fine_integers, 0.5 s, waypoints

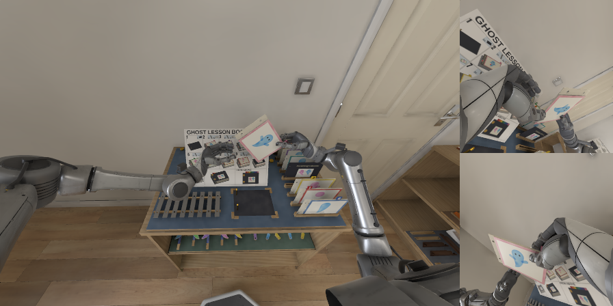R 573 -307 1102, 7 100 1, 99 -7 15, 0, tips 17 43 133, 24 55 135, 7 53 135, -11 52 131. L 574 -112 1086, -4 -99 10, -100 4 0, 40, tips 14 -23 134, 25 -79 135, 6 -79 135, -11 -79 131. Base. Head -12 41. Camera 138 -18 1476, 73 -15 -66, -20 -98 0
57275,-30664,110205,-11887,-12784,-13755,0,1732,4262,13320,2394,5528,13509,703,5290,13470,-1080,5173,13150,57414,-11229,108569,11066,-11466,12261,4027,1394,-2258,13443,2462,-7893,13521,636,-7915,13514,-1094,-7939,13147,0,0,0,-2052,7238

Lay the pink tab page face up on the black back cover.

57284,-30679,110212,-11877,-12775,-13761,0,1031,6168,12545,2231,4344,13000,627,4952,13275,-1080,4910,13067,57345,-16096,108449,11094,-11077,12273,3424,1428,-2643,13402,2461,-7581,13521,636,-7718,13514,-1091,-7599,13144,-5,0,4,-2053,7238
